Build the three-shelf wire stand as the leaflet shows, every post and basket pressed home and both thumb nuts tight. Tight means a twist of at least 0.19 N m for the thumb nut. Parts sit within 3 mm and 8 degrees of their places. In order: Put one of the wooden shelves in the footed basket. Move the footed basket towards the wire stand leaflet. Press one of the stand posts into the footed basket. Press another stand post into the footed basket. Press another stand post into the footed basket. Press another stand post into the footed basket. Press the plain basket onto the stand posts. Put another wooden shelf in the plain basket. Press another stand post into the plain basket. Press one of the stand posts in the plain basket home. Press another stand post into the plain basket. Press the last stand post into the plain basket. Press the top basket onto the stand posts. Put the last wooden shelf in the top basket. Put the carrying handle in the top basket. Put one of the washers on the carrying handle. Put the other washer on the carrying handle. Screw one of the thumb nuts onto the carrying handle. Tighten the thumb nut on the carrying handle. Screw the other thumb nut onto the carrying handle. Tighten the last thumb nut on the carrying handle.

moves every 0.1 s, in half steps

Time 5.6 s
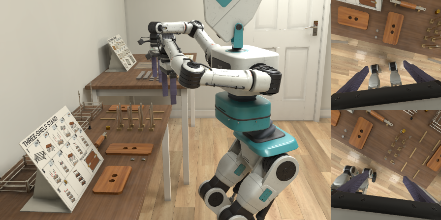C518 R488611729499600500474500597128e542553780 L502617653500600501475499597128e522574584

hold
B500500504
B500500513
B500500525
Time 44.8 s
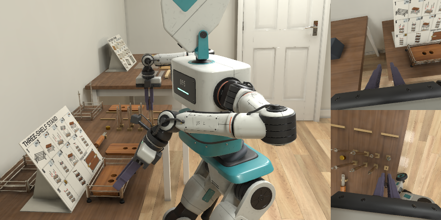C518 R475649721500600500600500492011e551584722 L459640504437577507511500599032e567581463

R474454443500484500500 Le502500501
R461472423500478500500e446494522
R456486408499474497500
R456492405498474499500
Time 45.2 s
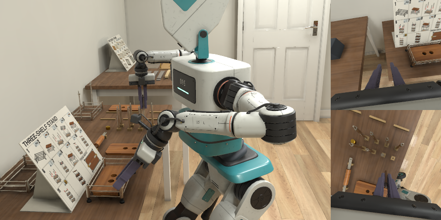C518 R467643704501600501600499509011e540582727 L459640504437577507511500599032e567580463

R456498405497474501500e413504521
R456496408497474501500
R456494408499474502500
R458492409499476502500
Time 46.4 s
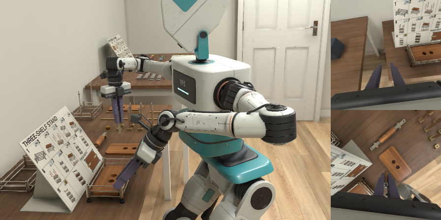C518 R443640643501600501579499562011e468588714 L459640505437577507511500599032e567581463

R475496398499474502500 Le502504501
R477496398499476502500e423502416
R482496398498476499500 Le502508501
R483494399497476501500e444492412
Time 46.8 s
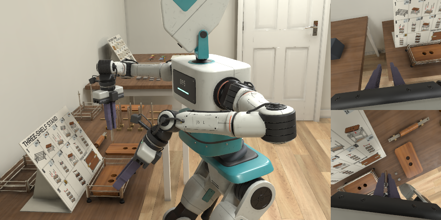C518 R438640621501600501566499575011e450589695 L459641504437577507511500599032e567580463

R484502402499474502500 Le503508499
R480498402498474503500e458490409
R480502402499476502500 Le502510501
R476494400497476501500
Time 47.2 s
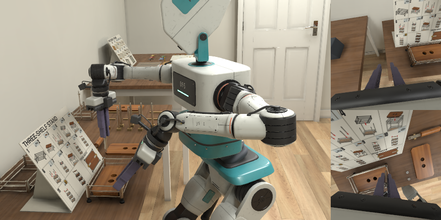C518 R434639599500600501551499586011e441588675 L459640504437577507511500599032e567582463

R479496399498474499500e481476407
R476500400499476502500
R478500401498476503500
R481504403499476502500
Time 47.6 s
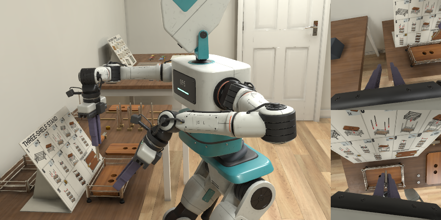C518 R429639578500600501534499594011e438584653 L459640504437577507511500599032e567580463

R481500403499476502500
R482500401497474501500
R483502404497476501500
R485508412499478502500
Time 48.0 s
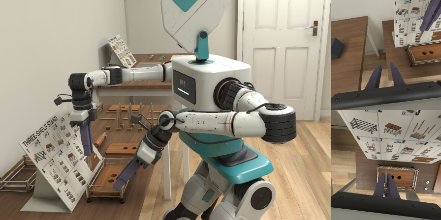C518 R426639557501600501516499599011e441583631 L459640504437577507511500599032e567580463

R488518433499484502500
R490526456
R493524477497498501500
R498516489
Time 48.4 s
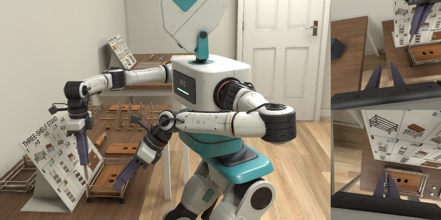C518 R424643548500600500511500599011e446584619 L459640504437577507512500599032e567580463

hold
hold
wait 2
R499502502
R499506502
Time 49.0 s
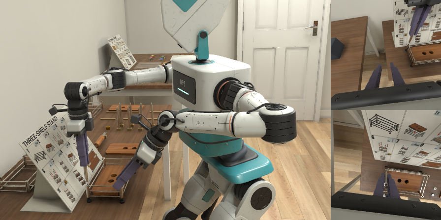C518 R424644548500600500511500599011e446584619 L459640504437577508512500599032e567580463

R499510502
R499510502
R499508502
R500508500
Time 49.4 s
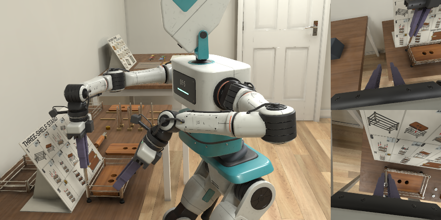C518 R424646548500600500511500599011e445585620 L459640504437577508512500599032e567580463

R500508500
R500508500
R500506500
R500506500
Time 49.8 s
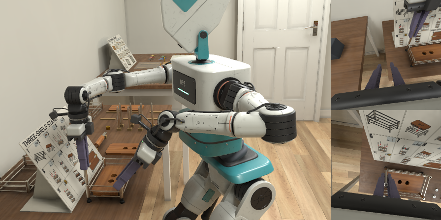C518 R424648548500600500511500599011e445586620 L459640504437577508512500599032e567580463

R500506500
R500506500
R500506500
R500506500
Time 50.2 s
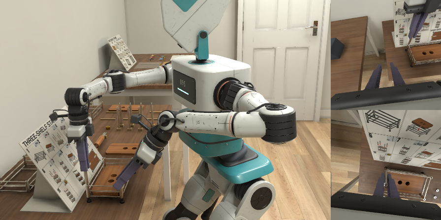C518 R424649548500600500511500599011e445587620 L459640504437577508512500599032e567580463

R500506500
R500506500
R500506500
R500506500
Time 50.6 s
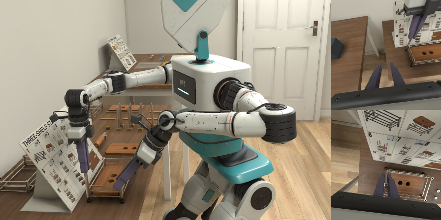C518 R424650548500600500511500599011e445588620 L459640504437577508512500599032e567580463

R500508500
hold
R500500500
R497500501500500500500
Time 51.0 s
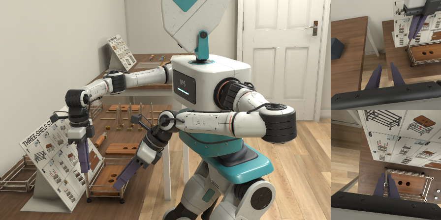C518 R424650548500600500510500599011e445587620 L459640504437577508512500599032e567580463

hold
hold
R500500500
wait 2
R499502502
hold
R499504502
R499506502
R499508502
R499510502
R499512502
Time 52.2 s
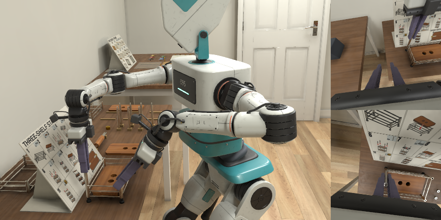C518 R424650548500600500510500599011e445587620 L459640505436577507512500599032e567580463

R499514502
hold
hold
R499516502
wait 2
R499508502
R499504502500500500517
R499502502
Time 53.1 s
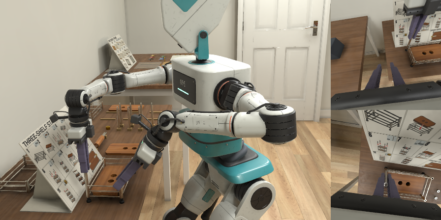C518 R424650548500600500510500599011e445587620 L459640504437577508512500599032e567580463

hold
hold
R501500498
hold
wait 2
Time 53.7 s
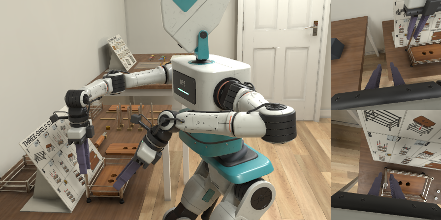C518 R424650548500600500511500599028e445588620 L459640504437577507512500599032e567580463

R500488500
R500472500
R501448498
R502428497
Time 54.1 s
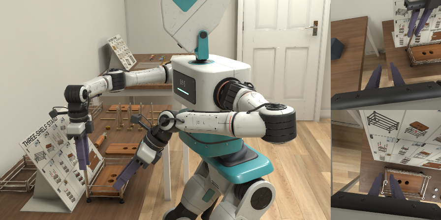C518 R424644548500600500510500599028e445584620 L459640504437577508512500599032e567580463

R503416499
R503416507
R505430534500508500500
R508452562500516500500
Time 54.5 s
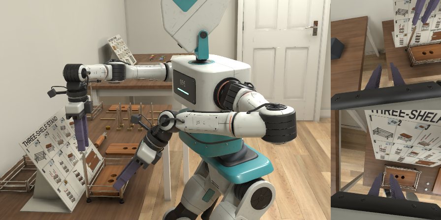C518 R425627551500600500513500599028e445576621 L459640504436577508512500599032e567580463

R513476584500520500500e470482592
R517496596501522498500
R518504602501524498500e479496608
R518504602501524498500e489486607
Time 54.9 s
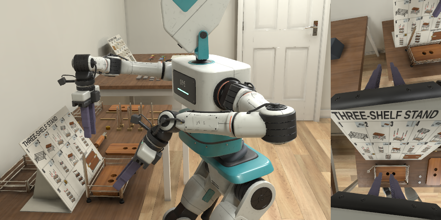C518 R428624570499600499528501596028e440573643 L459640504437577508512500599032e567580463

R520502603501524498500
R523502602502524497500
R524506600502524497500e511502597
R521508601501526498500
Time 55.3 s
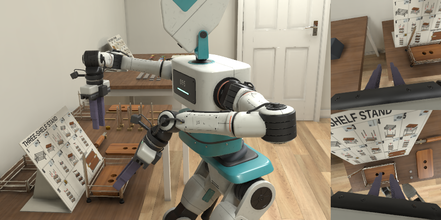C518 R432625592499600500545501589028e440572666 L459640504437577508512500599032e567580463

R520506603501526498500
R520504603502524497500
R518504602502524497500
R519504600501524498500
